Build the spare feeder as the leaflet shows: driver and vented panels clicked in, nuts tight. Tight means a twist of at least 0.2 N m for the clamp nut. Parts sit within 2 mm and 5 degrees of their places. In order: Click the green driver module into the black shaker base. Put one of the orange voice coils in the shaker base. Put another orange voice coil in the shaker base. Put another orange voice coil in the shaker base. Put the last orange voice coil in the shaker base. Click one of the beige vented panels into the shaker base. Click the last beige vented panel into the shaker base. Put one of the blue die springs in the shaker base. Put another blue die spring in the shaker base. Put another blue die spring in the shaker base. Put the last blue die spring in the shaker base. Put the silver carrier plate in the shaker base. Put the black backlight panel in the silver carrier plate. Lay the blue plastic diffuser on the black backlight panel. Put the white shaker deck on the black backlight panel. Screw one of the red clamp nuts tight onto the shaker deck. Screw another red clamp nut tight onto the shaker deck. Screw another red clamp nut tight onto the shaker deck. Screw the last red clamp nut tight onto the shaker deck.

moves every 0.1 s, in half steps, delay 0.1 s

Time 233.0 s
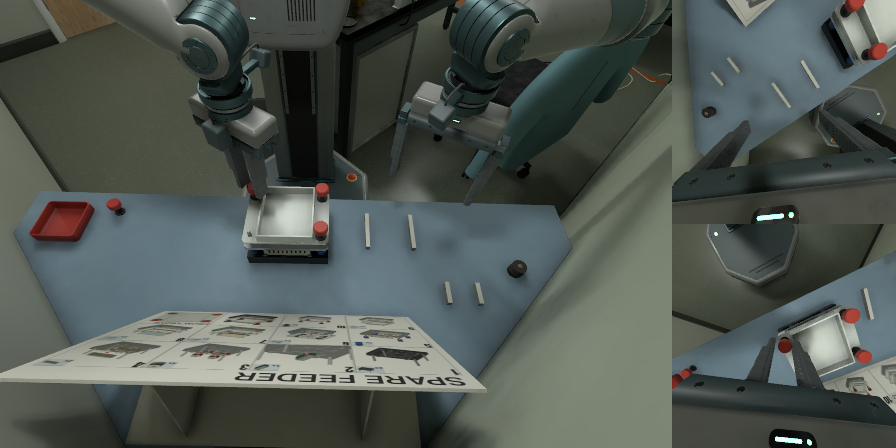C556 R464618350500600500588500452033e391511371 L544614350500600500412500548128e615554396

R499498502498352499500e478542486
R499498502500354500500
R498498503500354500500
R498500503500354500500e483540489
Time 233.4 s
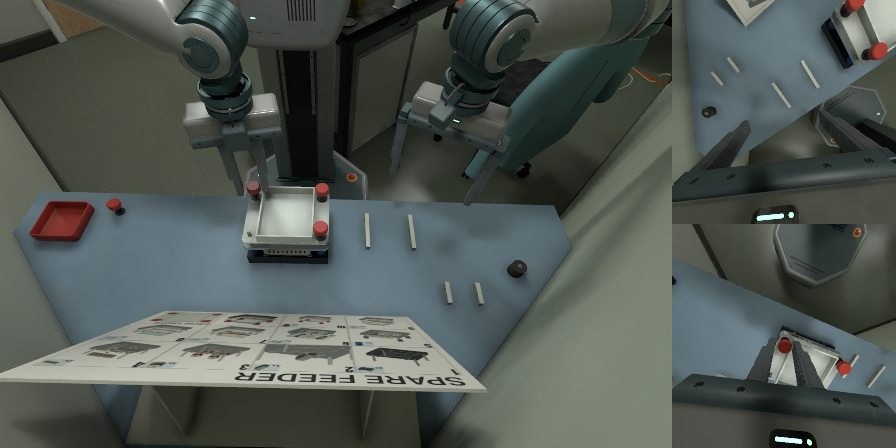C556 R464618350500600500595500533033e387518368 L544614350500600500412500548128e615553396

R499500502501352498500
R497498501500352500500
R497498501500354500500e489536491
R499498502500354500500
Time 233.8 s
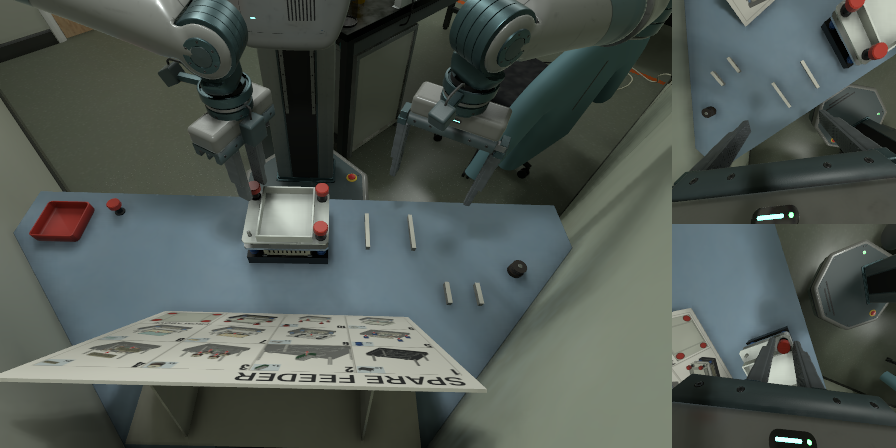C556 R464618350500600500540500592033e385524367 L544614350500600500412500548128e615554396

R498500503500354500500e493530493
R499498502500352500500
R498498503500352500500
R499498502501354498500e492528494
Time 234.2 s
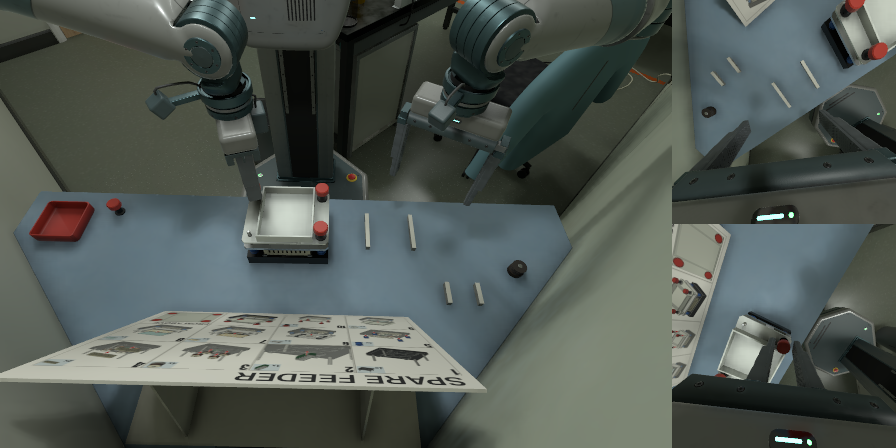C556 R464618350500600500460500592033e383529366 L544614350500600500412500548128e615554396

R499498502500354500500
R499498502500354500500
R498500503500352500500
R498498503500352500500e496526495
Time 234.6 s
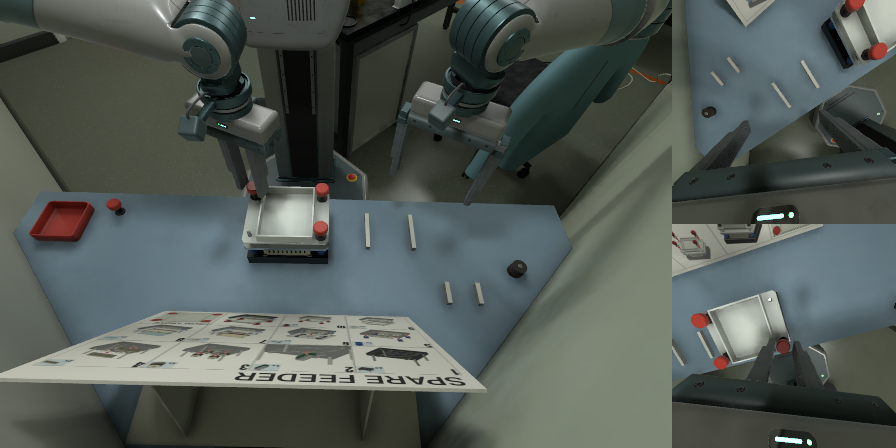C556 R464618350500600500405500533033e382533365 L544614350500600500412500548128e615553396

R498500503500354500500
R497498501500354500500
R499498502500354500500e498520496
R499498502500360500468
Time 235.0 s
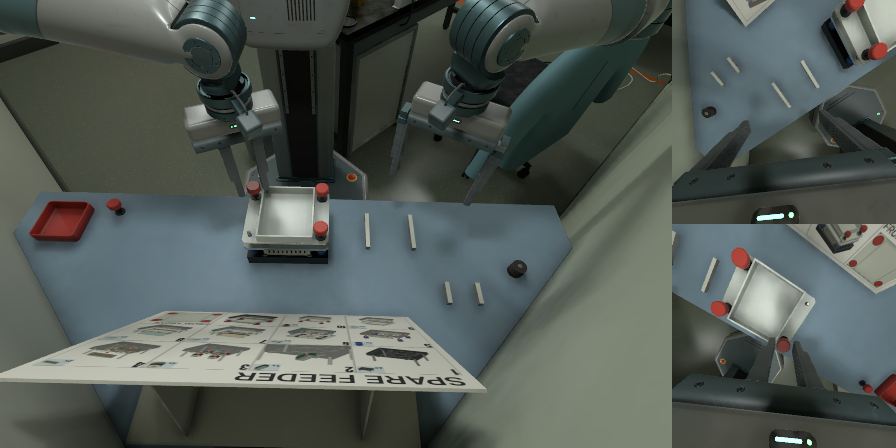C556 R464618350500600500412500452033e381537364 L544614350500600500412500548128e615553396

R499498502498400499500
R499500502500454500500
R497500501500528500500
R497500501500586500500e503486502
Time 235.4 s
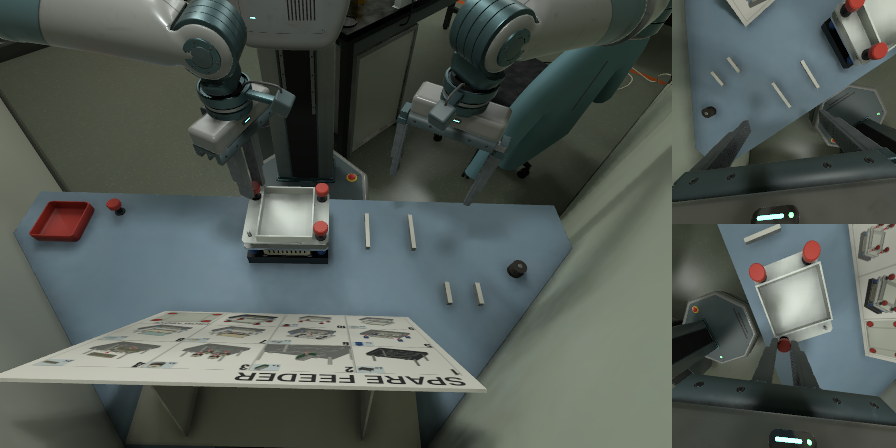C556 R464618350500600500455500411024e381539364 L544614350500600500412500548128e615553396

R497500501500624500500
R497500501500642500500
R497500501500648500500
R497500501500650500500e505478503
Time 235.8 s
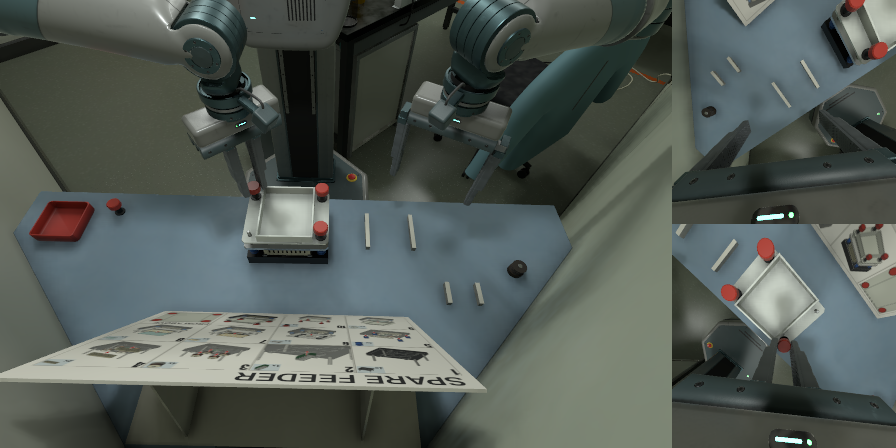C556 R464618350500600500415500448024e381537364 L544614350500600500412500548128e615554396

R497500501500650500500
R496498499500650500500
R496498499500650500500
R494498501500650500500e507476504
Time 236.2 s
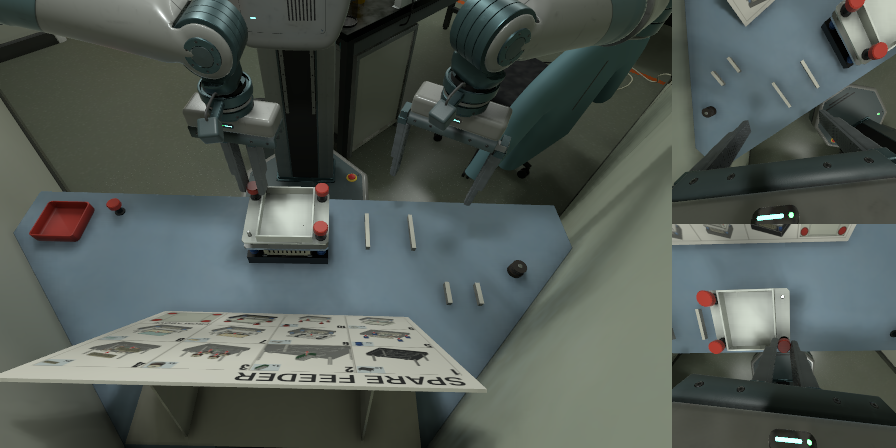C556 R464618350500600500404500528024e382533365 L544614350500600500412500548128e615554396

R494498501500650500500
R494498501500650500500
R494498501499650502500e511472505
R494498501499650502500
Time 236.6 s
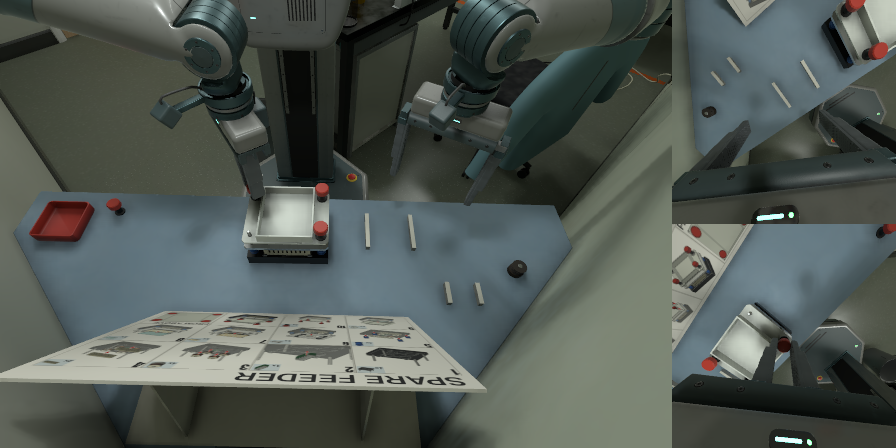C556 R465618350501600500456500590024e383530366 L544614350500600500412499548128e615554396

R493498503502650501500e516470506
R493498503502650501500
R493498503502650501500
R493498503502650501500e519466508
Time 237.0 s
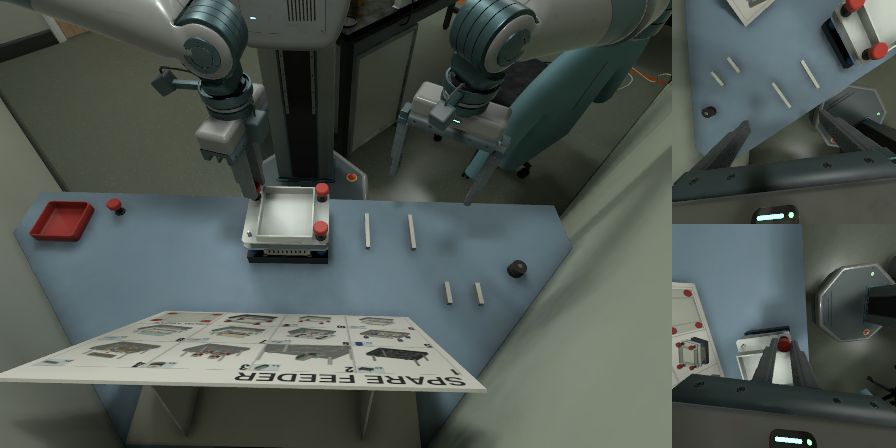C556 R465618350501600500537500593024e385524367 L544614350500600500412500548128e615554396

R492498504502650501500
R494498506502650501500
R494498506502650501500
R494498506502650501500e525462509
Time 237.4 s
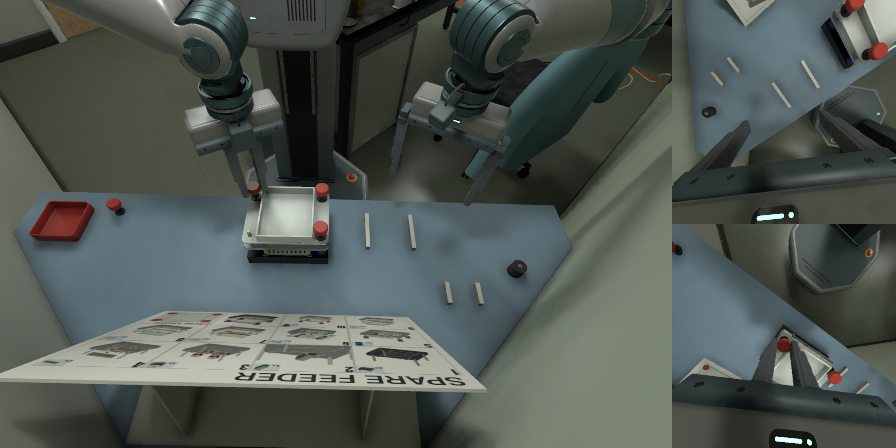C556 R464618349500600499594500534024e387519368 L544614350500600500412500548128e615554396

R494498506502650501500e528458512
R497498505502650501500e530456513
R497498505502650501500
R497498505502650501500
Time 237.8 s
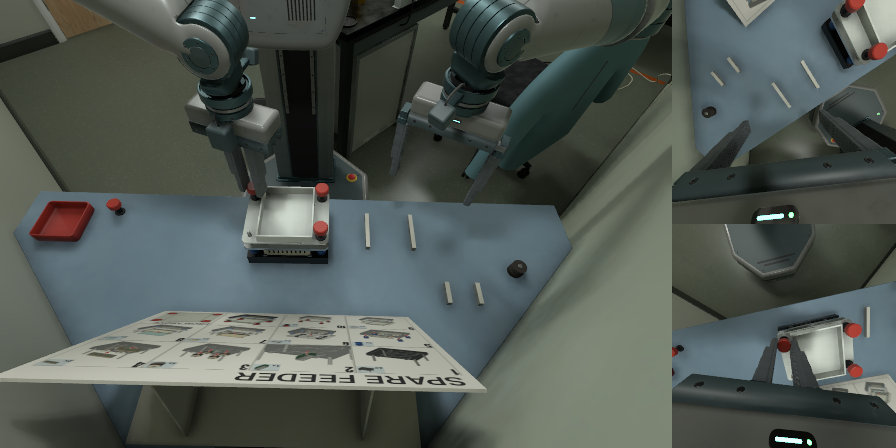C556 R464618349500600500589500454024e391512370 L544614350500600500412500548128e615553396

R497498505502650501500
R497498505502642501500
R498498503500602500500
R498498503500558500500
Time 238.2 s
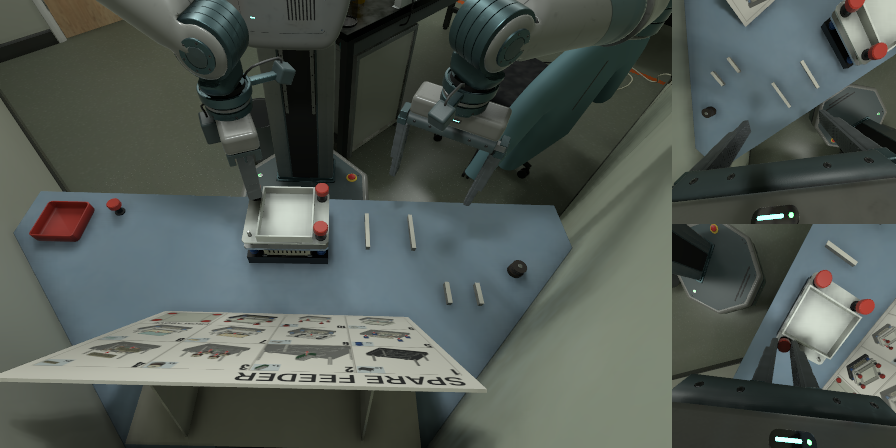C556 R464618350500600500525500403024e396505373 L544614350500600500412500548128e615553396

hold
hold
hold
hold
